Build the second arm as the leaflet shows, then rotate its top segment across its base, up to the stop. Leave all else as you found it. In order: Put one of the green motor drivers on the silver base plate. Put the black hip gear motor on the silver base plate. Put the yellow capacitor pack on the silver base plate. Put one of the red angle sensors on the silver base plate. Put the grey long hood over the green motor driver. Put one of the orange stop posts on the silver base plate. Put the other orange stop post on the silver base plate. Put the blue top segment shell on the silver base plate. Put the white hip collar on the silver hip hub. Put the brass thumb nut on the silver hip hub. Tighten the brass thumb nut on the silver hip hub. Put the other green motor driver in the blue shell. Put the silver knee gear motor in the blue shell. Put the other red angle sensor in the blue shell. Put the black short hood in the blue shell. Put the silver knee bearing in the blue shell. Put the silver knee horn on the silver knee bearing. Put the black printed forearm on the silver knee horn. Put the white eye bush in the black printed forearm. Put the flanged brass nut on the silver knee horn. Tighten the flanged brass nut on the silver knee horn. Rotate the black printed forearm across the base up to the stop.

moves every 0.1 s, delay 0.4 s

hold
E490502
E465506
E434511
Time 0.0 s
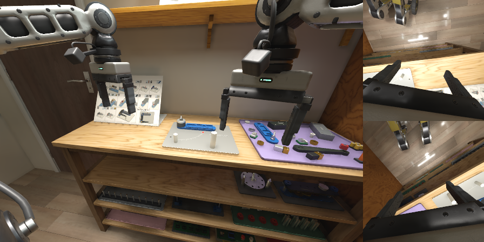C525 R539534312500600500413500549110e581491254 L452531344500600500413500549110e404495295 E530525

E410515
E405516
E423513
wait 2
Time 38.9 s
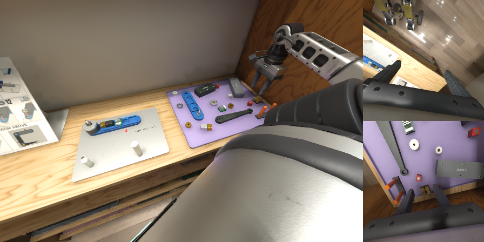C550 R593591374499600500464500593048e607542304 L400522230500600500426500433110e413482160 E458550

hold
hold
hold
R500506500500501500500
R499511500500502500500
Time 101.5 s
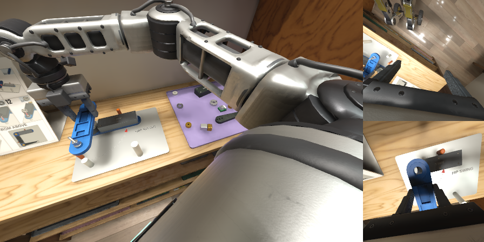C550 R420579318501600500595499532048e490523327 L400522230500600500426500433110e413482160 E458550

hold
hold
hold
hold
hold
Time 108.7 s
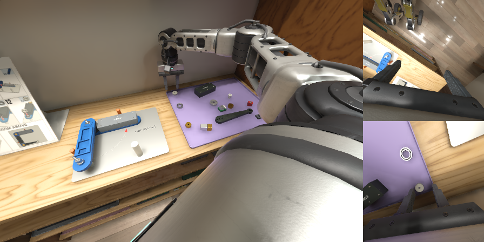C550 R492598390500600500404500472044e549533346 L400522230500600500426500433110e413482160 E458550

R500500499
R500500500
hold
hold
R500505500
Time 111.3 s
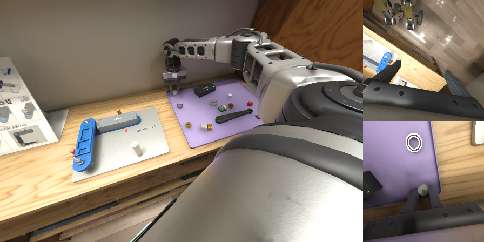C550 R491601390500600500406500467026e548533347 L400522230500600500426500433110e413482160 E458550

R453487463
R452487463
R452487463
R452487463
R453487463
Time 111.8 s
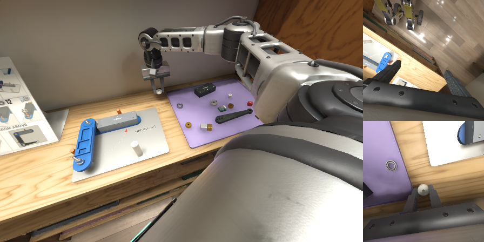C550 R469591373500600500406500467026e536529347 L400522230500600500426500433110e413482160 E458550

R453487463
R452487463
R452487462
R452488462
R453492463
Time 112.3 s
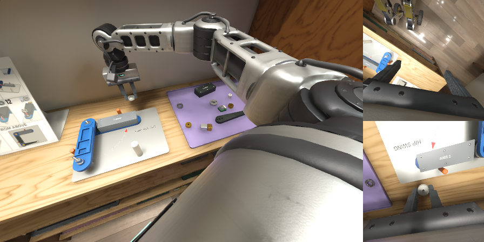C550 R444584352500600500406500467026e515527342 L400522230500600500426500433110e413482160 E458550

R457502466
R463512471
R477518483
R491517494
R498511500
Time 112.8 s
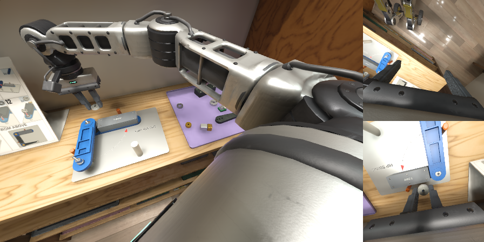C550 R421579334501600500406500467026e495525331 L400522230500600500426500433110e413482160 E458550

hold
hold
hold
hold
hold
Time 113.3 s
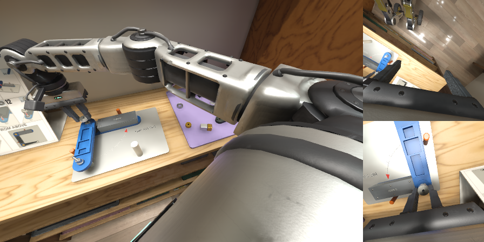C550 R412586328500600500406500467026e484529321 L400522230500600500426500433110e413482160 E458550

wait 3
R501501500
R501502500
hold
R500502500
R500502500
hold
R500501499
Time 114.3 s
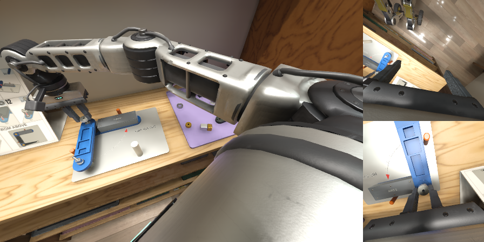C550 R413587328500600500406500467026e484529321 L400522230500600500426500433110e413482160 E458550

hold
R500501500
R501501501
R500502501
R500502500
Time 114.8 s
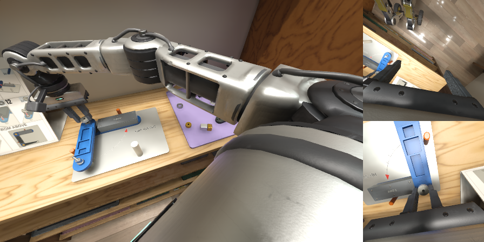C550 R413587328500600500406500467026e484529321 L400522230500600500426500433110e413482160 E458550

hold
hold
hold
R500503500
R500506500
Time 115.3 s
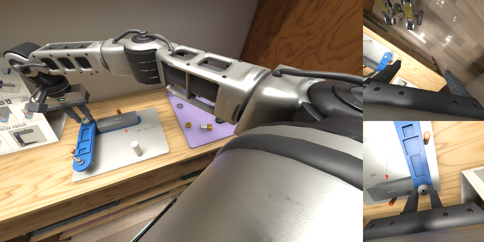C550 R413588328500600500406500467026e484530321 L400522230500600500426500433110e413482160 E458550

R500508500
R500506500
R500503500
R500501500
hold
hold
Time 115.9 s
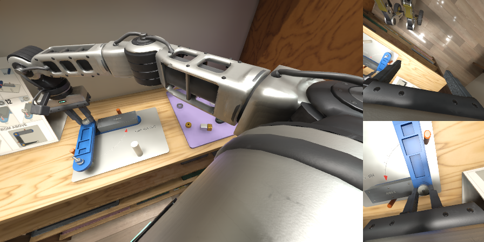C550 R413590328500600500406500467026e484531321 L400522230500600500426500433110e413482160 E458550

R500501500500500500511
R500500500
hold
hold
hold
hold
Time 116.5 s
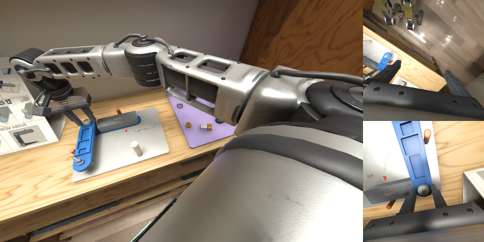C550 R413591328500600500406500467037e484531321 L400522230500600500426500433110e413482160 E458550

R502488500
R508477501500502500504
R524477502500508500500
R540484503500513500500e540486536
R553493505500516500500
R560502505500518500500
R565508505499520499500
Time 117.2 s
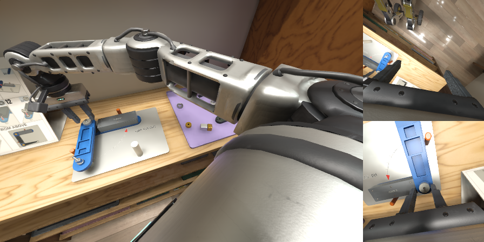C550 R415585328500600500405500469041e490527327 L400522230500600500426500433110e413482160 E458550

R566511505499521499500
R565512504499521500500
R565512504499520500500
R566512505499520499500
R566512505499521499500
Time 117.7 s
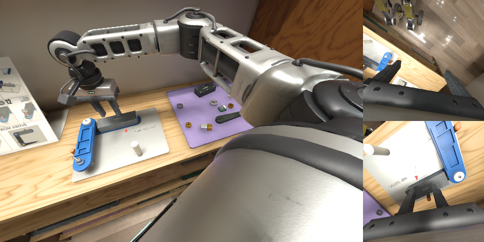C550 R445584331500600501400500501041e520525344 L400522230500600500426500433110e413482160 E458550

R565512505500521499500
R565512504500520499500
R563514504499519499500
R558516504499518499500
R543518503500514499500
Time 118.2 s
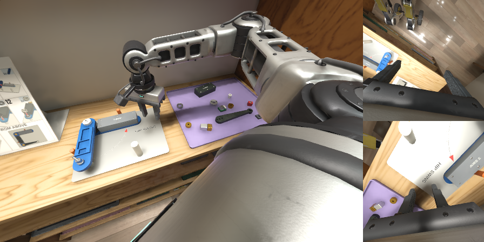C550 R480590333499600500408499538041e555528346 L400522230500600500426500433110e413482160 E458550

R523519502500507499500
R508514501
R502506500500501500500
hold
R500500500
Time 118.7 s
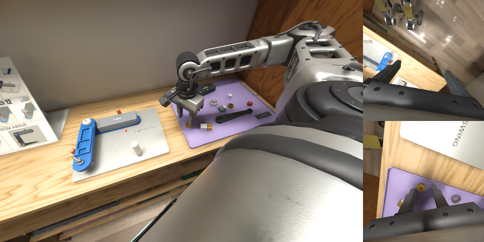C550 R508598335500600500423499564041e579530336 L400522230500600500426500433110e413482160 E458550

hold
hold
R500501500
R499506500
R498511500
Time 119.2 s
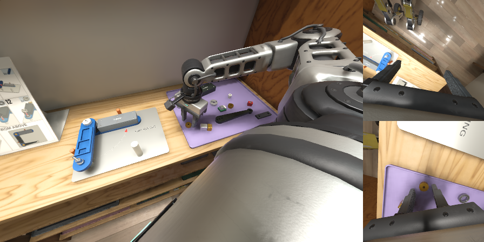C550 R509600335500600500424500565041e580531336 L400522230500600500426500433110e413482160 E458550

R499512500
R500511500
hold
R500502500
hold
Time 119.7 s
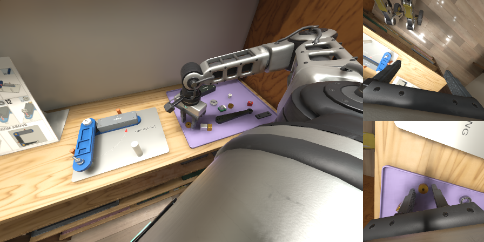C550 R509604335500600500424500565041e579532337 L400522230500600500426500433110e413482160 E458550

R500500500500500500460
hold
hold
hold
hold
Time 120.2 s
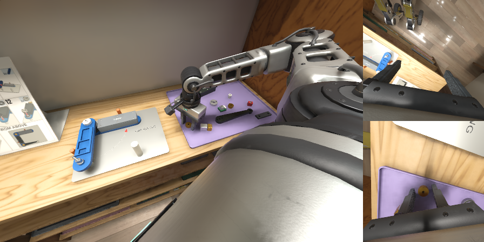C550 R509606335500600500424500565040e579532337 L400522230500600500426500433110e413482160 E458550

hold
R496489499500497500500
R488478499500493500500e491491506
R470474498500482500500e472492514
R453477497500472499500e453492522
R442482495500465499500e440493522
R437484495500462500500e436495517
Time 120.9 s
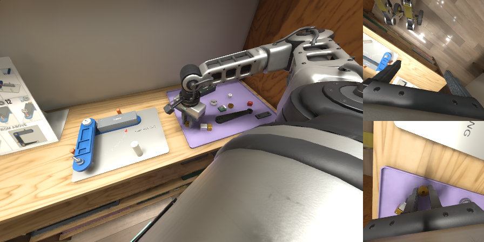C550 R506601335500600500421500561024e577531338 L400522230500600500426500433110e413482160 E458550

R435486495500461501500e436497510
R435487495500461501500e437496504
R435486495500461501500e438495498
R436486495500461500500e439493492
R436486496500461501500
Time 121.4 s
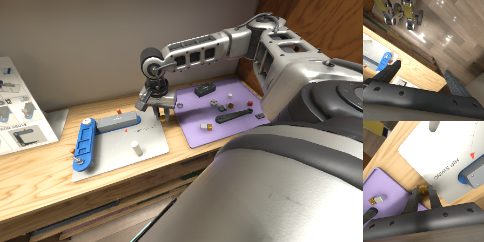C550 R476591333501600500400501503024e546527347 L400522230500600500426500433110e413482160 E458550

R435486496501461501500
R435486496501461501500
R437488496501461501500
R442495496500465501500
R449502497501470501500
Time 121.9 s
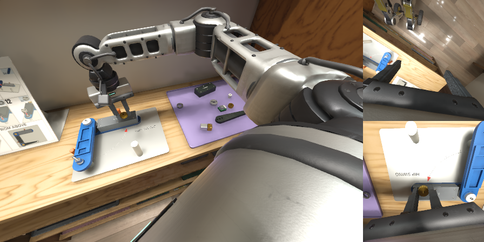C550 R442584330500600500424500436024e513525341 L400522230500600500426500433110e413482160 E458550

R466510499501479501500
R484516501501490501500
R496514503
hold
R500501501500500500500
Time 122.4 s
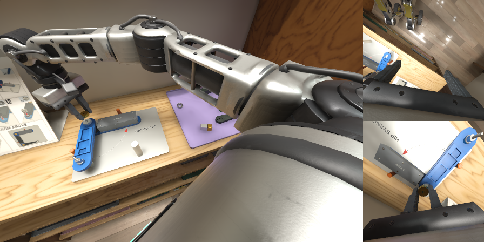C550 R414582327500600500472500404024e486526323 L400522230500600500426500433110e414482160 E458550

hold
hold
hold
hold
hold
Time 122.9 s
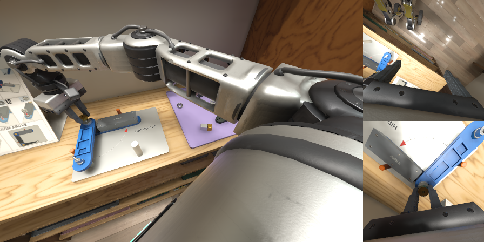C550 R412586328500600500475500403024e485528321 L400522230500600500426500433110e413482160 E458550

hold
R500501500
R500502500
R500502501
R500502501
R500501500
R500501499
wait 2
R501501500
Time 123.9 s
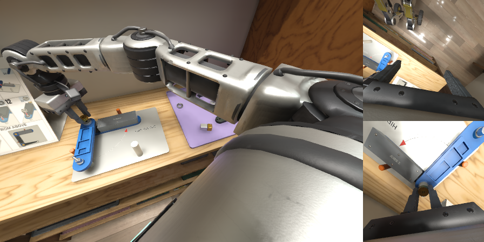C550 R413587328500600500475500403024e485529321 L400522230500600500426500433110e413482160 E458550

hold
R500502500
R500503500
hold
R500503500
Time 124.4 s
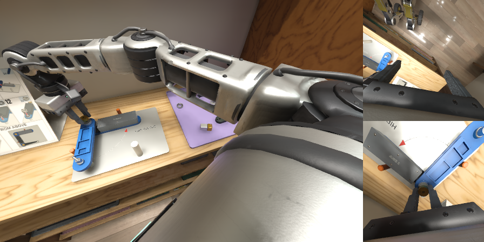C550 R413587328499600500475500403024e485529322 L400522230500600500426500433110e413482160 E458550

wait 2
R500502500
R500501500500503499500
R500501500500522499500
R500501500500543500500
R500501500500552500500
